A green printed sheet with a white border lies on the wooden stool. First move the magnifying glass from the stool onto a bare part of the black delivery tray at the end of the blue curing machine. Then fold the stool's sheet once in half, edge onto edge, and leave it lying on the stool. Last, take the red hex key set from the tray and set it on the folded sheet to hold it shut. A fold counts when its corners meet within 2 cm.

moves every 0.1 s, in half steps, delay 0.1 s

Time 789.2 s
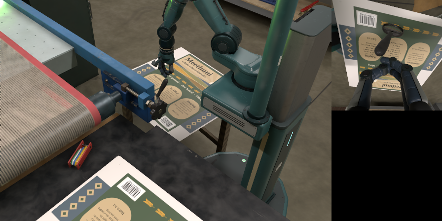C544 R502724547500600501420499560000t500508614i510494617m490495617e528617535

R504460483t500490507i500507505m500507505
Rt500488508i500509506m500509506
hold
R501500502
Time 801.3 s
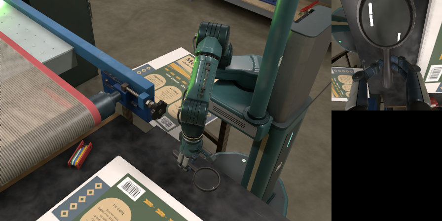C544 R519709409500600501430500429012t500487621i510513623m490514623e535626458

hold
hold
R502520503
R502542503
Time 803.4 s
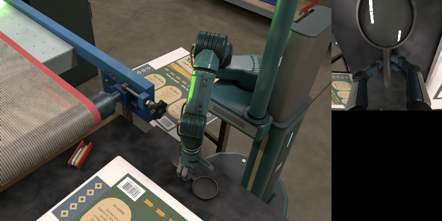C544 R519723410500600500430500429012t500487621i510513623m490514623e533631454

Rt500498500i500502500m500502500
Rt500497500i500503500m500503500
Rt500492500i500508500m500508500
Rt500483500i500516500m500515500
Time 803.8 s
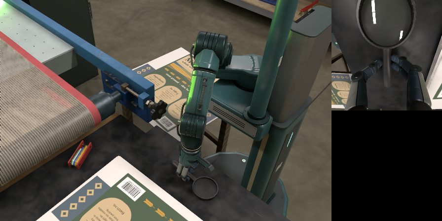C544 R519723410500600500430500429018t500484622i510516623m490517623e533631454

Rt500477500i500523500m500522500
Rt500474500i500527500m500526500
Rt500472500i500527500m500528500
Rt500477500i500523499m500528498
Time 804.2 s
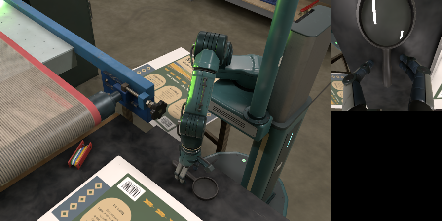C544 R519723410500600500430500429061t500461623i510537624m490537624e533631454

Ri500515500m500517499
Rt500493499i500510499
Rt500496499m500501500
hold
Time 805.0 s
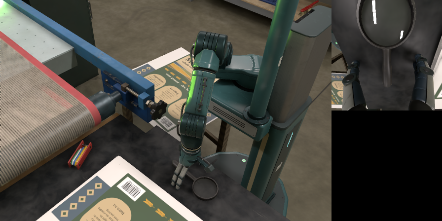C544 R519723410500600500430500429106t500436622i510563623m490563623e533631454

R499450503
R499424510500504500500
R497406521500512500500
R495400536502522499500
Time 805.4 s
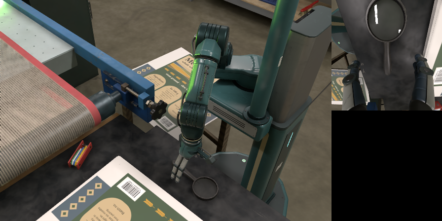C544 R519711411500600499429500430106t500436622i510563623m490563623e534626458

R491404553502532499500
R488410564502538499500
R487412570500540500500
R486418575500544500500
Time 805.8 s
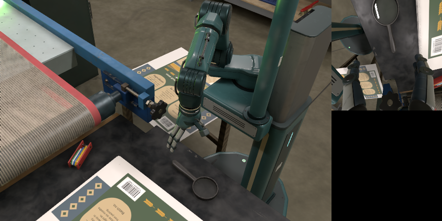C544 R517690422500600499414500449106t500436622i510563623m490563623e537617472

R484428581502546499500
R484440591502548499500
R482454599503550501500
R483468605503552501500
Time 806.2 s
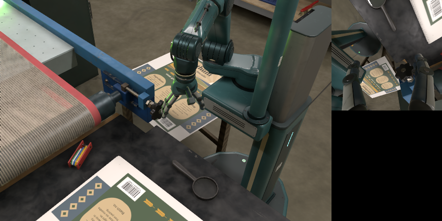C544 R513676440500600499402500481106t500436622i510563623m490563623e540610489

R483482608502554499500
R482494610502556499500
R484502609502556499500
R485510608502556499500
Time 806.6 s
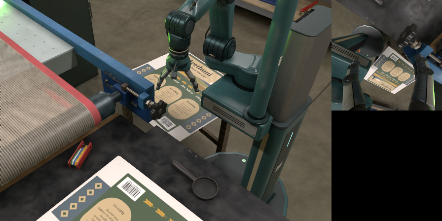C544 R509673463500600499402500521106t500436622i510563623m490563623e546608505

R484516607502558499500
R485520604503558501500
R487522603501556502500
R491526602501556502500
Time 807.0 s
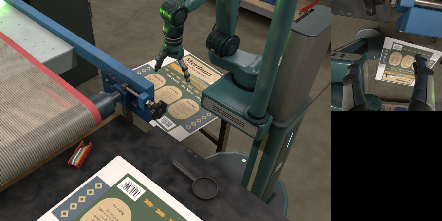C544 R506677486500600500420501560106t500436622i510563623m490563623e552608516

R494530603502556499500
R497532601502558499500
R499534600501558502500
R501538599501556502500
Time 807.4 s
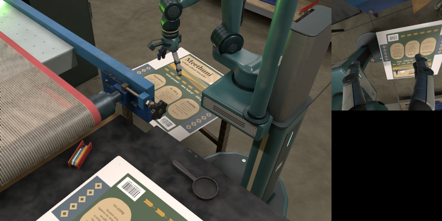C544 R505683507501600499452501588106t500436622i510563623m490563623e557608522

R505542598503556501500
R509546598503556501500
R512548599501556502500
R516550596501554502500
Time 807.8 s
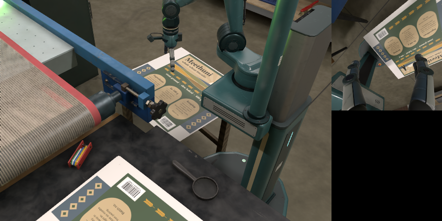C544 R506693529501600499492501600106t500436622i510563623m490563623e556608526

R519554594503554501500
R521556590502552499500
R521558590501550502500
R523558589501548502500
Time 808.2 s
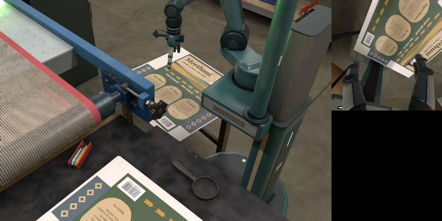C544 R510705549501600499532501595106t500436622i510563623m490563623e551610533

R524558591503546501500
R525560588503542501500
R523564585503540501500
R519574575503538501500e479552568
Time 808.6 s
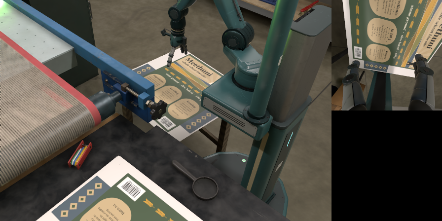C544 R515718568500600499561501579106t500436622i510563623m490563623e545616546

R515586561503534501500
R511586540501526502500
R504576518501514502500
R500552507
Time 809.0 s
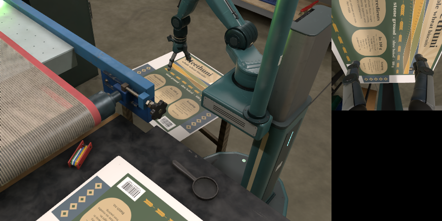C544 R518736580500600499578501563106t500436622i510563623m490563623e540628560

R500522500
hold
hold
R500500500
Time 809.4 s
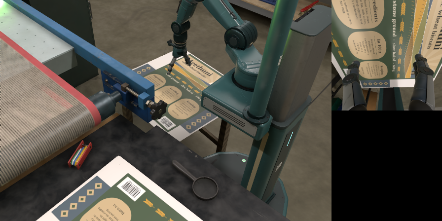C544 R518741580500600500578500563106t500436622i510563623m490563623e538633562

R500500500
R502512499
R502536499
R502560499
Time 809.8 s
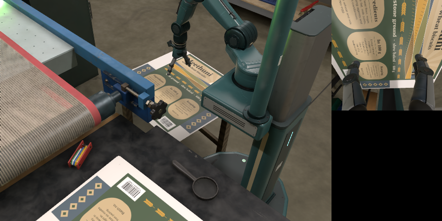C544 R518743580500600500578500563106t500436622i510563623m490563623e537634563

R501576497
R502580496
R503576498
R503564498
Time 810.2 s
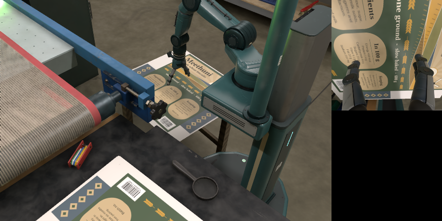C544 R518759580500600499578500563106t500436622i510563623m490563623e532646567

R502548499
R502536499503502501500
R502530499
R502522499500500500500
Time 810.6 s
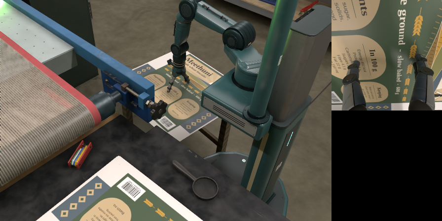C544 R518770580500600500578500562106t500436622i510563623m490563623e529656569

hold
Ri500499500
hold
hold
R521510515t500501501
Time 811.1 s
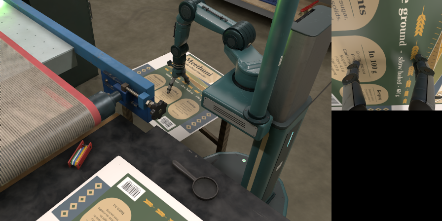C544 R518770580500600500578500563106t500436622i510563623m490563623e529658569

R542508533
R555508543
R559508546t500503502
R561508544t500504502i500501500
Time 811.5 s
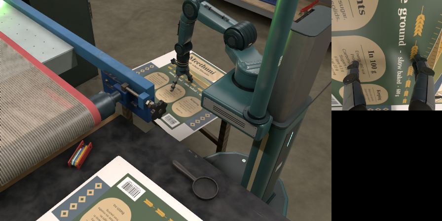C544 R524770585501600500578499563106t500434621i510562623m490561623e534658574

R561508544
R559508546i500501500m500503499
R559508546t500505502i500501500m500503499
R558508544m500503499
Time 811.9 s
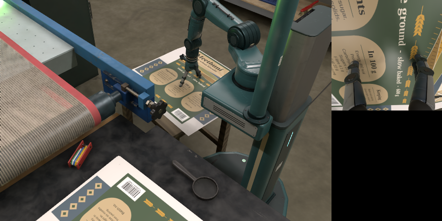C544 R536770594500600500578499563106t500434622i510562623m490561624e545659580

R554508541t500506502m500504499
R546510532
R534512524
R520514513
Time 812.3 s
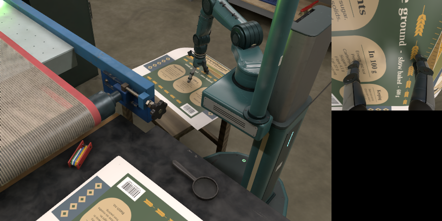C544 R546770603500600500578500563106t500435622i510564623m490563623e555660584

Rt500506502
hold
R506512501i500499500
hold
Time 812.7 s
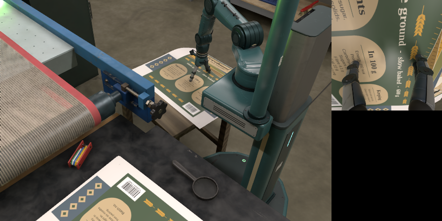C544 R548770604501600500578499563106t500435621i510564623m490563623e556660585

Rt500507503
Rt500511501i500491500m500493500
Rt500515501i500487501m500488500
Rt500511501i500487500m500488500
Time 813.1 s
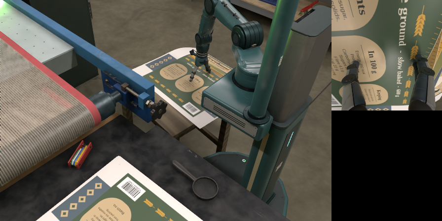C544 R548770604501600500578499563106t500435621i510562623m490563623e556660585

Rt500501502i500485501m500485501
Rt500507504i500492503m500492503
R501510497t500524505i500482504m500482504
Rt500540503i500473503m500473504
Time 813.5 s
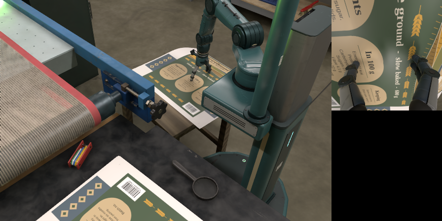C544 R549771605500600500578500562106t500436621i510556622m490557622e557661585

Rt500545501i500467502m500467502
hold
Rt500537496i500474499m500472499
R503518498t500534494i500477497m500475498
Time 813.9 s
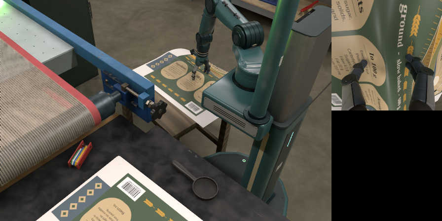C544 R548770605500600500578500563074t500454624i510542625m490544624e557660585

Rt500532493i500477496m500476497
Rt500524494m500479497
Rt500514496i500485497m500484498
Rt500512497i500484497m500483498
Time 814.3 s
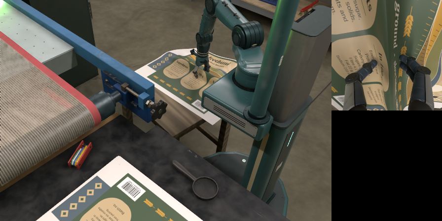C544 R549770605500600501578499563042t500475621i510530623m490532623e557660585

Rt500508499i500488499m500487499
Rt500504500i500491500m500490500
Rt500502500i500493500m500493500
Rt500501500i500494500m500494500
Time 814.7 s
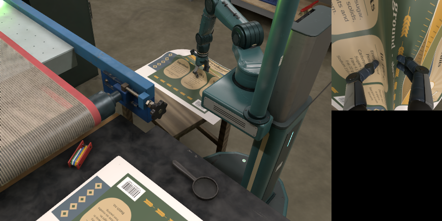C544 R549770605501600501578499563036t500476621i510527622m490527622e557660585

Rt500500501i500495500m500495500
Ri500496500m500496500
Rt500500501
Rt500499500i500497500m500497500
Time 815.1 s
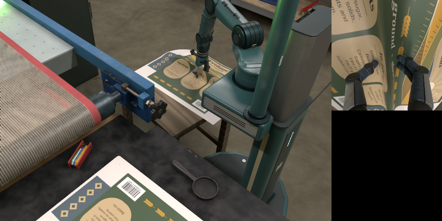C544 R549770605501600501578499563037t500475621i510527623m490527622e557660585

Rt500499501m500497501
Rt500499501
Rm500497501
hold
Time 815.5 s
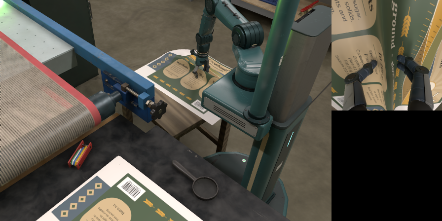C544 R549770605500600501578499563040t500473621i510527623m490528622e557660585

Ri500497500
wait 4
Rt500507499i500491499m500492499
Rt500519495i500483496m500483497
Rt500529489i500474493m500475493
Rt500531487i500473491m500473492
Rt500525488i500476491m500477492
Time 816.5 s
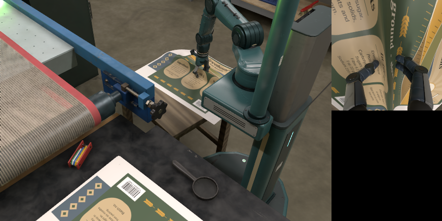C544 R549770605501600501578499563025t500481620i510521622m490521621e557660585

Rt500519491i500480493m500483494
Rm500484495
Rt500517492i500483494
Ri500483494m500485494
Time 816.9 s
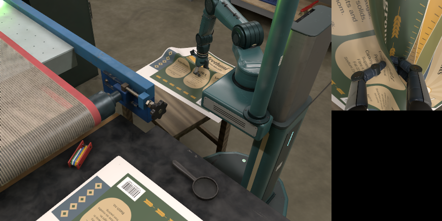C544 R549771605500600500578500563004t500492616i510510619m490510619e557661585

Rt500518491m500484494
Rt500519490i500483493
Ri500483493m500484494
R499508498i500483493
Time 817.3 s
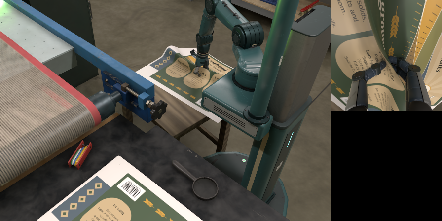C544 R549771605500600500578500563001t500493617i510508620m490508619e557661585

Rt500519489m500484493
Ri500483492
R499506498m500483493
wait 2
R501504497i500483492
Rt500520488
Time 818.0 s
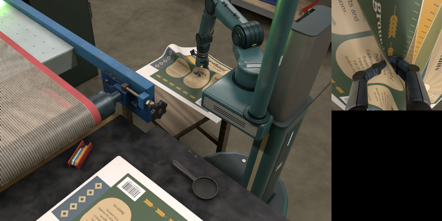C544 R549771605500600500578500563001t500492618i510508620m490508620e557660585

hold
R499504498i500483492
hold
Rm500483492
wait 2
R501492497
R501468497
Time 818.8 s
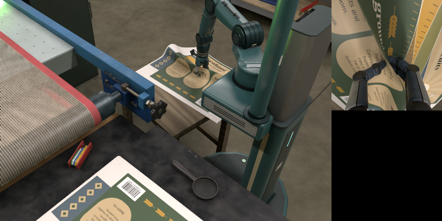C544 R549770604500600500578500563001t500492618i510507620m490508620e557660585

R501446497i500483492
R502432499m500483492
R501426497t500521487i500483491e515438479
R500424496
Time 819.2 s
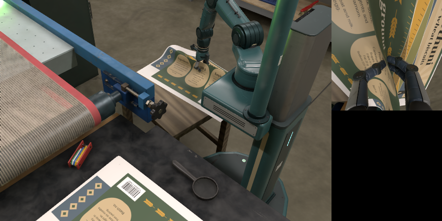C544 R549760605500600500578500563000t500493618i510506620m490506619e558651583

R499422494501500497500
R493420493504500495500
R488418489506500491500
R484416486510500489500i500483491
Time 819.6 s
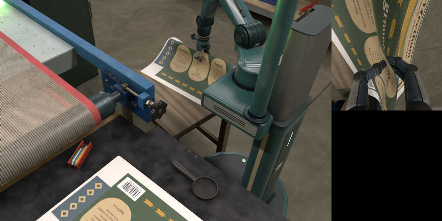C544 R548744604502600502578498563000t500493618i510505620m490505619e560637577

R480414484510500486500m500484492
R478414481512500485500t500521487
R477414479513500483500
R478416481514500482500
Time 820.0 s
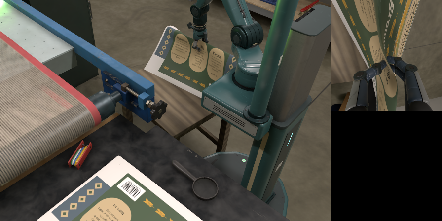C544 R544726601511599509577486562000t500493618i510505620m490505620e557624566

R482424483517502478500m500483491
R487440487519502474500i500482490
R493458493522500472500t500522486
R499472498522500472500
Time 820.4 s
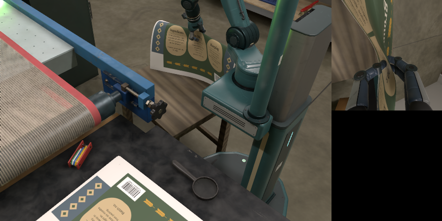C544 R540710598526594521574466559000t500494619i510505621m490505620e553617554

R503484501522500472500
R507494503522500472500
R508500505522500472500
R510502505522500472500
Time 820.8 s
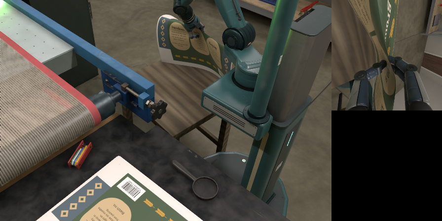C544 R541706598544582536564443551000t500494619i510505621m490505620e546618551

R508502505522500472500
R508502505520500476500
R507502503514500482500
hold
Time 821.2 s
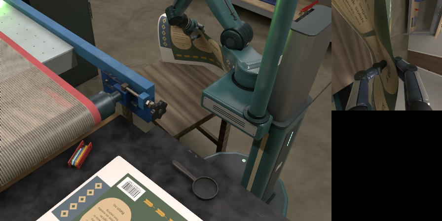C544 R543706600559565547551424541000t500493619i510505621m490505620e537623552

hold
hold
hold
hold
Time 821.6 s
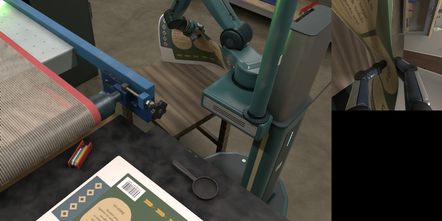C544 R543706600562562549548421538000t500493619i510505621m490505620e536624552

R503502498
R505502497
hold
hold
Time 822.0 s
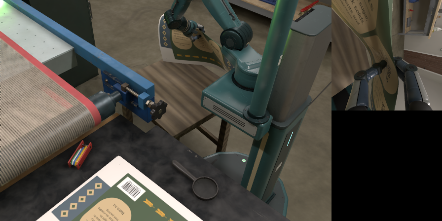C544 R543706600561562549548421538000t500493619i510505621m490505620e535624553

R503498501
hold
hold
hold
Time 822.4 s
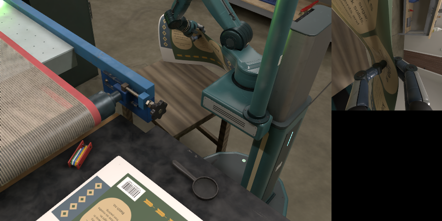C544 R543706600561562549548421539000t500493619i510505621m490505620e536624553

hold
hold
hold
hold
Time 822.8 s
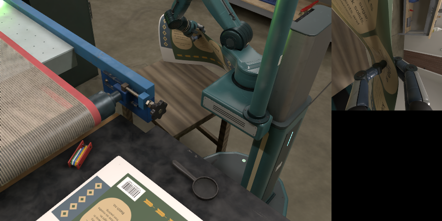C544 R543706600561562549548421539000t500493619i510505621m490505620e536624553

hold
R488520489501500497500
R472540475502500496500
R460554466
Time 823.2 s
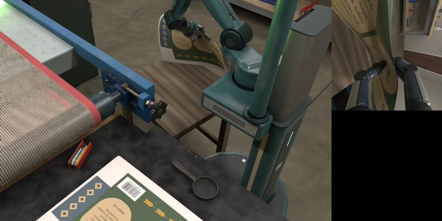C544 R543708599562561549548421538000t500493619i510506621m490505621e534625553

R457560461502500499500
R453560459
R452556457498500501500
R449552456496500505500m500483491
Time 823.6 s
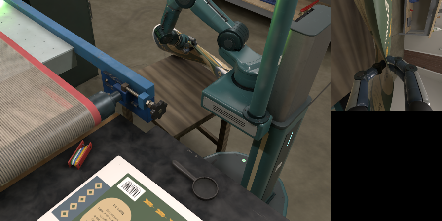C544 R533720591563559550546420537000t500494619i510505621m490505620e521635550

R449550456495500508500
R450550458494500509500
R454552460492500510500
R459556464490500514500i500481490
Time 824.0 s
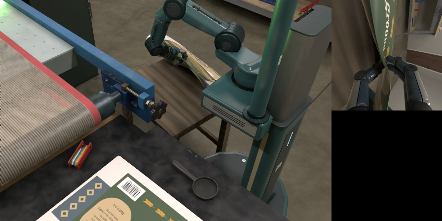C544 R521732582561563548549423539000t500494619i510505621m490505620e511644545

R464558468488500515500
R469558472486500516500
R472558475486500518500m500482490
R475556478485500521500t500523485i500481489
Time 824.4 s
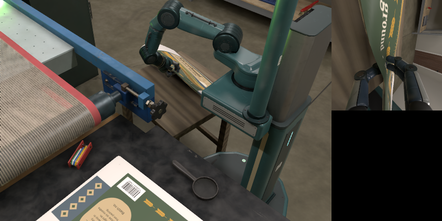C544 R513745575554572543556431545000t500493619i510505621m490505621e506652542

R478554481485500521500
R483552485484500520500
R485552488482500521500
R488548489483500522500
